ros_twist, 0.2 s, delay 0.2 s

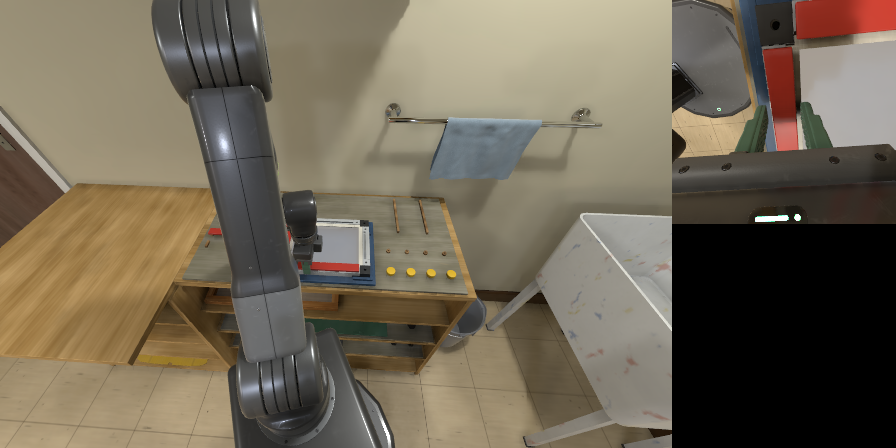R 366 -124 839, 0 0 -100, 91 -42 0, 35. Base. Camera -94 -30 1486, 65 -26 -72, -37 -93 0

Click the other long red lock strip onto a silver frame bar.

twist: {linear: {x: 0.000, y: 0.000, z: 0.009}, angular: {x: 0.00, y: 0.00, z: 0.00}}
gripper: {position: 0.035}
cmd_vel: {linear: {x: 0.000, y: 0.000}, angular: {z: 0.00}}
